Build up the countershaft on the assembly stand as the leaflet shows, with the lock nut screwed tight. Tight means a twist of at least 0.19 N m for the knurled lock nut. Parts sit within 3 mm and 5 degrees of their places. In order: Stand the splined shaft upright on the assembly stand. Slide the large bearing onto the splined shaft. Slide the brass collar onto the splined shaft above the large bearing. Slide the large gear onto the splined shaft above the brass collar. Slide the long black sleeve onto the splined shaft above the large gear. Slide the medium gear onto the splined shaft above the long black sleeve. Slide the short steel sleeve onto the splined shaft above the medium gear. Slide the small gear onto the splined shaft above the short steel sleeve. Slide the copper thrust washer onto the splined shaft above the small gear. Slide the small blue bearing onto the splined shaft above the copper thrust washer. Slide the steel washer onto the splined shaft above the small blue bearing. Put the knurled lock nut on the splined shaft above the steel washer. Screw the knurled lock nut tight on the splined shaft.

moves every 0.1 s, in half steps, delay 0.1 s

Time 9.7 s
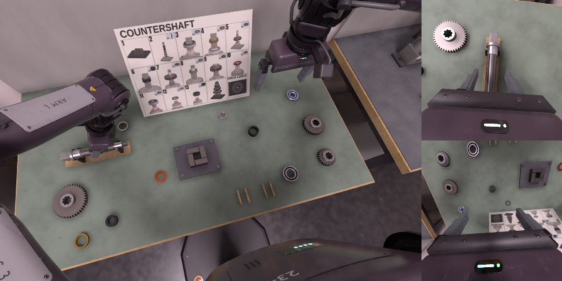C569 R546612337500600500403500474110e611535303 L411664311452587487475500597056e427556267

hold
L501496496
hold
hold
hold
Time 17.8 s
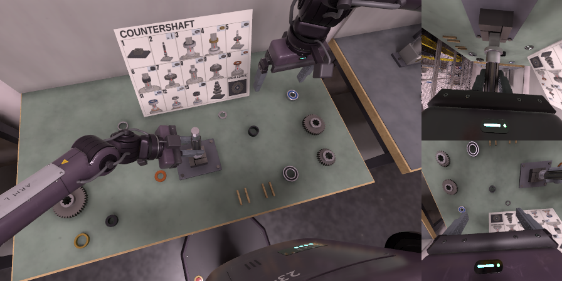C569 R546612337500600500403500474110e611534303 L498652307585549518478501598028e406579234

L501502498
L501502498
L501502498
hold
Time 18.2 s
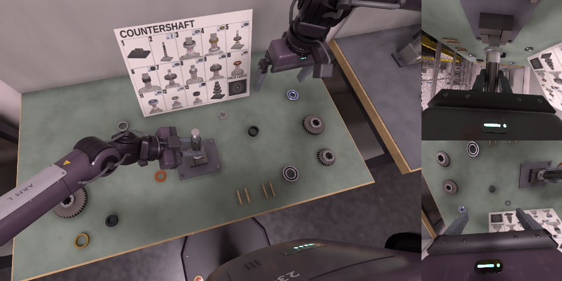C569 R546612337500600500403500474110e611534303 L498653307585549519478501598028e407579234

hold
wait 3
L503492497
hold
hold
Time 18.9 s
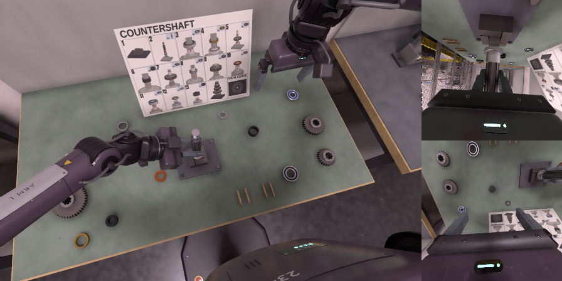C569 R546612337500600500403500474110e611534303 L498654307585549519478501598028e407579234

hold
L503498497
L503504497
L503508497
L503508497
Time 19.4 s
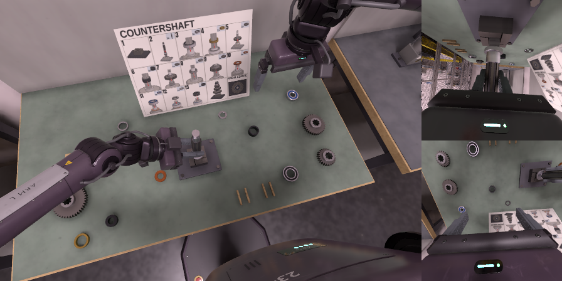C569 R546612337500600500403500474110e611534303 L498655307585549519478501598028e407580235

L503508497
L505510496
L503508497
L503504497
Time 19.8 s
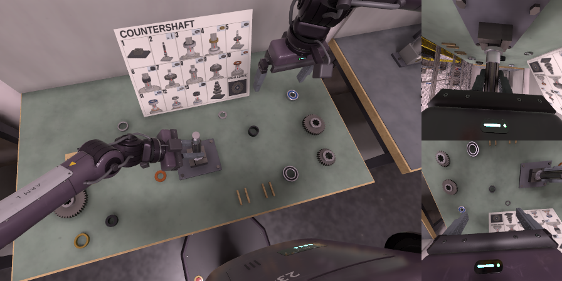C569 R546612337500600500403500474110e611534303 L498658307585549519478500598028e407581236

hold
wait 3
L503496497
L501498498
L501500498
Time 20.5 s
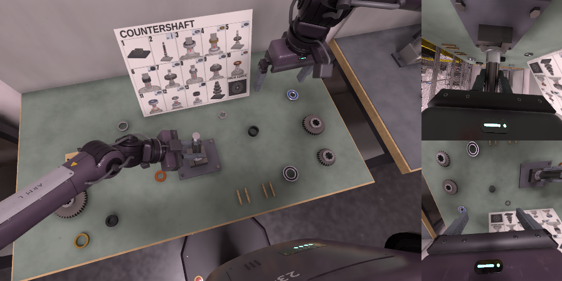C569 R546612337500600500403500474110e611534303 L498659307585549519478500598028e407582236

L501504498
hold
L501504498
hold
hold
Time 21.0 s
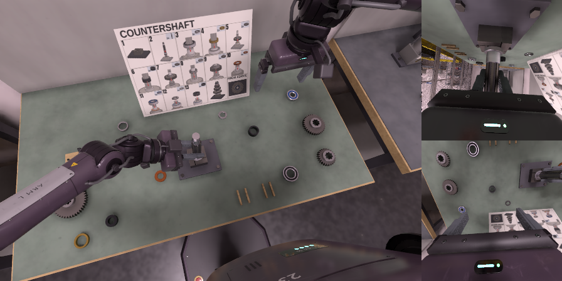C569 R546612337500600500403500474110e611534303 L498659307585549519478500598028e407582236

L504504499498500501518
L502500499498500501533
L501500498
hold
hold
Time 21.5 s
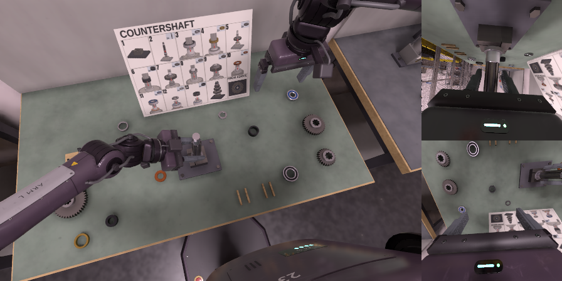C569 R546612337500600499403500474110e611534303 L498659308585549519478501598059e408582236

hold
hold
hold
hold
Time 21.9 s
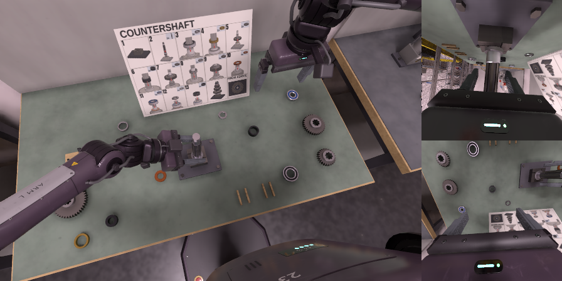C569 R546612337500600500403500474110e611534303 L498659307585549518478501598061e407582236

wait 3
L500500500
hold
hold
L501498498
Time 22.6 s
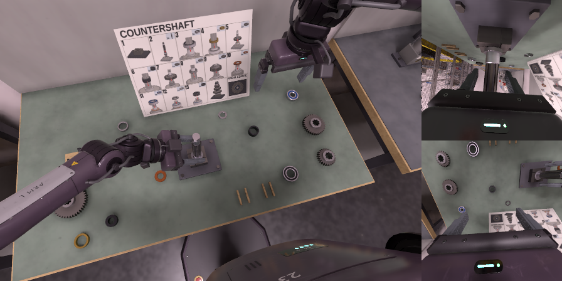C569 R546612337500600500403500474110e611534303 L498659308585549518478501598061e408582236

hold
R505502496500492500500 L493496496
R509508493500484500500e501494496 L481494493502500499503
R512512492500476500500e501486489 L468492490
R516514491500470500500e503484489 L457488487500500500505
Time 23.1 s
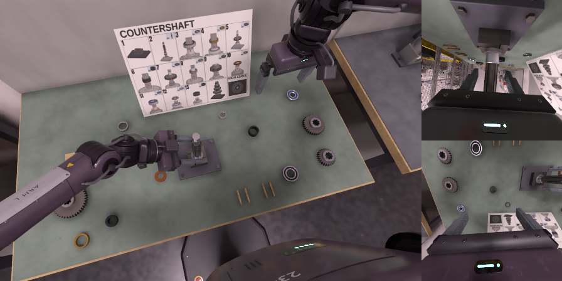C569 R547614336500600499407500464110e612533302 L494658307585549519478500598061e406581233

R518518489498466501500e503482489 L450488485499502502500
R518518491498466501497e501484489 L447488482498506507500
R519518493500466500500 L447490476498510513500
R521518492500466500506 L447490474497514520500
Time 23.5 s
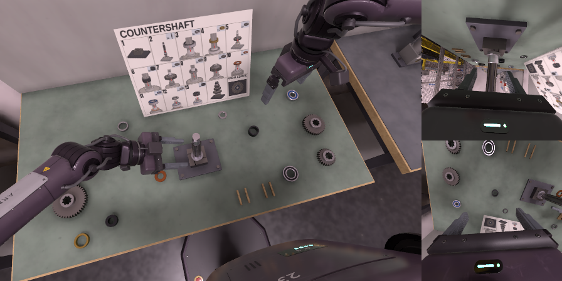C569 R551618335501600499420500441110e614530299 L481656302583554515482501598066e404576228

R520518490500466500500 L450492471496516524500e498466501
R518518491500466500500 L455494467497518526500
R516518489499466498500 L457494465498520528500
R516518489499468498500e499500498 L456494463498518528500
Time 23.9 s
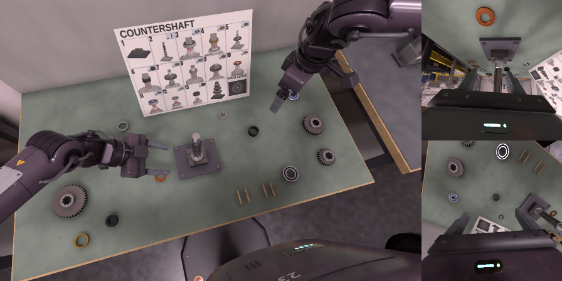C569 R555622333502600498438500421106e616531299 L471654296573569503495500600066e404570226

R516518491500468500500 L457494465499518527500
R518516491500466500497 L457494467502520529500
R518518491500466500507 L458492468502520529500
R518520491500466500500 L458494468501518527500e500478500
